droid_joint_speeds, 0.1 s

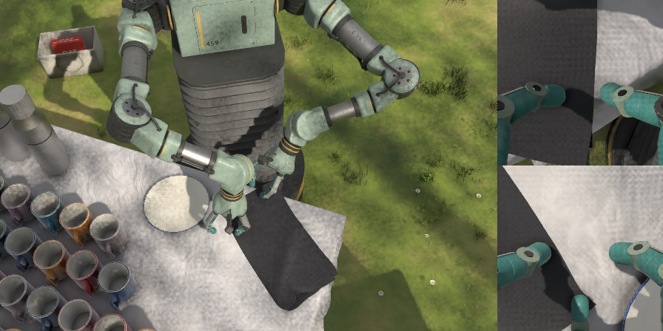R joints 91 11 -117 84 -118 86 -2, 534 -80 19, 7 -19 -98, -63 -77 10, 60, tips 0 -38 147, 33 19 147, -33 19 147. L joints 71 41 -105 122 -156 48 -33, 431 36 8, 31 -57 -76, -58 -75 32, 35, tips 0 28 145, 21 -12 144, -21 -12 144. Torso joints 277. Camera 1193 -54 1278, -56 4 -83, 15 99 -5

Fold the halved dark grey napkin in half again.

[0.00, 0.00, 0.00, 0.00, 0.00, 0.00, 0.00, 0.57, 0.000, 0.000, 0.000, 0.000, 0.000, 0.000, 0.000, 0.000, 0.000, 0.01, 0.04, 0.00, 0.03, 0.01, -0.01, -0.01, 0.75, 0.000, 0.016, 0.009, 0.013, -0.008, 0.020, -0.005, -0.010, 0.021, 0.000]
